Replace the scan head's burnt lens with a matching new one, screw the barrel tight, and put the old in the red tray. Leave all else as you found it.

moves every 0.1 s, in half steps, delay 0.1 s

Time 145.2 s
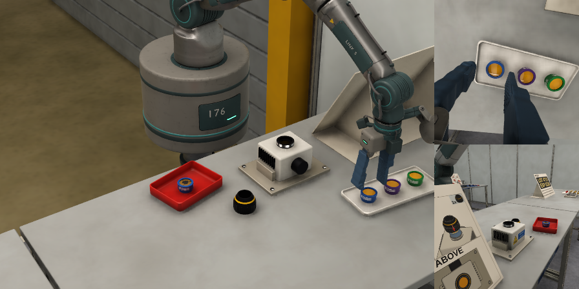C533 R597762601500600500592500540057e543647662

R494510502500500500497
R492518503
R492522503500500500494
R494522502
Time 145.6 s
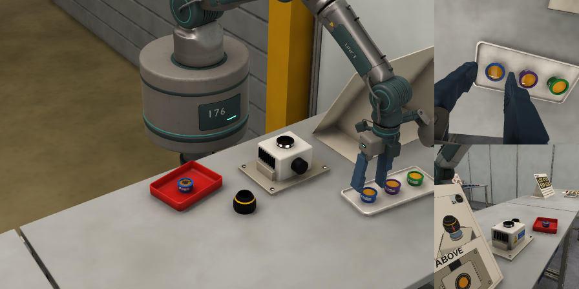C533 R596766601500600500592500540051e543648662

R494522500499500498497
R493516498
R493510498
R496504499
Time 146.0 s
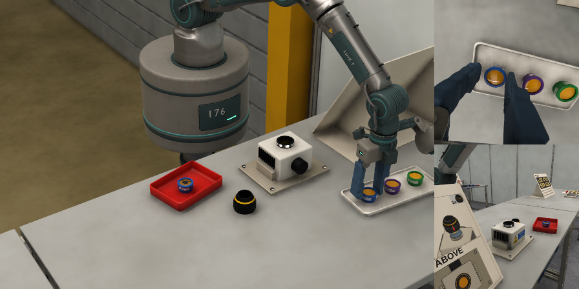C533 R595770601500600500592500540048e543651660

hold
hold
R498496501500500500487
hold
hold
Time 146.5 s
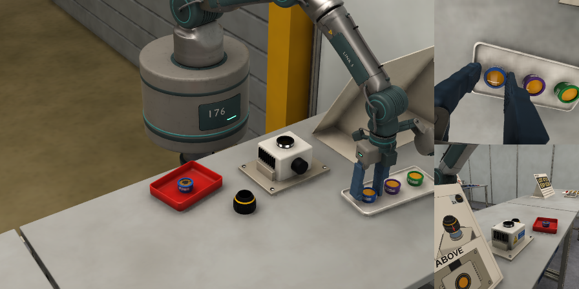C533 R595771601500600500592500540045e543651660

hold
hold
R497496503500500500492
hold
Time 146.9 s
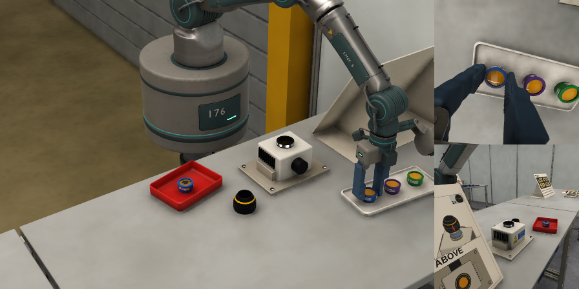C533 R595771601500600500592500540040e543651660

R498496501
hold
hold
hold
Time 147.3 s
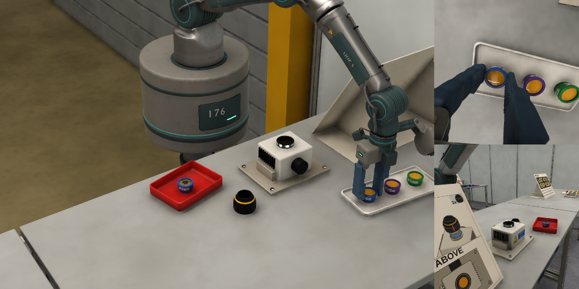C533 R595771601500600500592500540040e543651660

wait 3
R498492501
R498486501
R496474501
R492460503
R484438501
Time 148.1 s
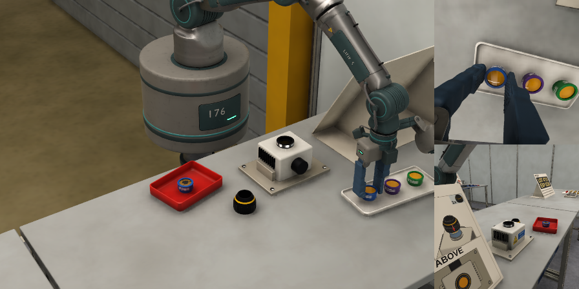C533 R595768601500600500592500540040e543650661

R473424501
R455426499
R440436497
R429446497
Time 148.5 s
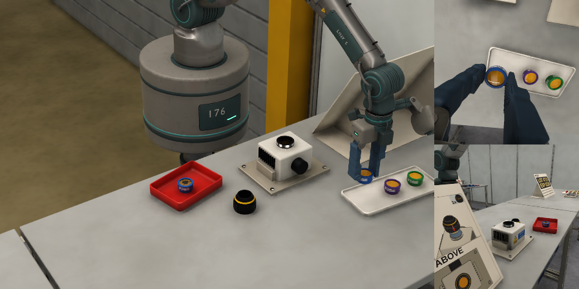C533 R589754600501600500592500540040e537639663

R425454503
R424462513
R426468525
R430478543
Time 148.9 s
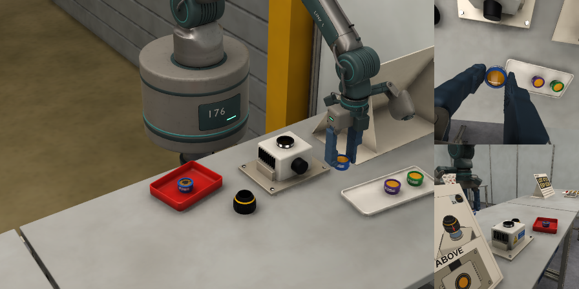C533 R574744601501600500592499540040e527627667

R437484558
R442488564
R448490569
R451494572
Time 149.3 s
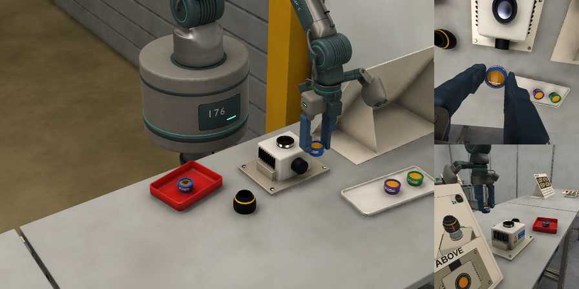C533 R560741612501600500592499540040e519616674

R454496575
R456500574
R459506571
R469516553
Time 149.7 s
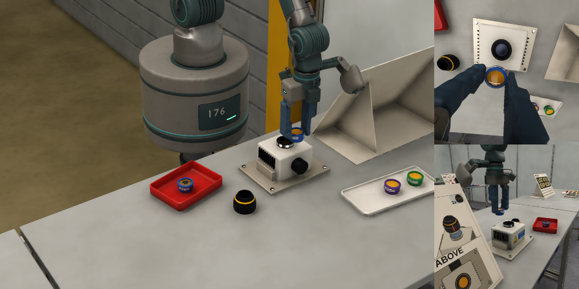C533 R548741630501600500592500540040e512606685

R481522532
R490516514
hold
hold
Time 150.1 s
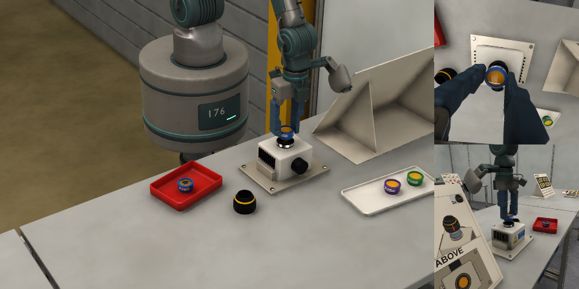C533 R545745635500600500592500540040e512606685

R499496503
hold
hold
R501498502
hold
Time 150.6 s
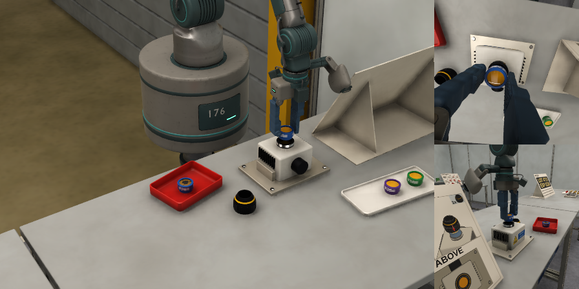C533 R545745636500600500592500540040e512606685

hold
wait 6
R499500503
R497502503
R497504503
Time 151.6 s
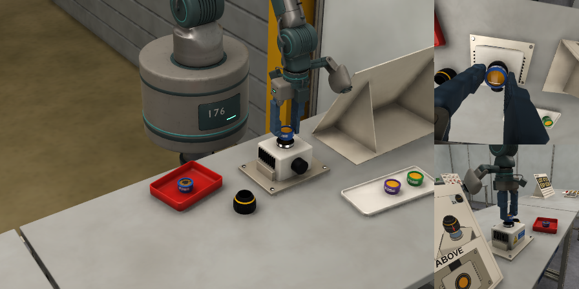C533 R545746636500600500592500540040e512606685

R499504503
R499504503
R499504503
R499504503
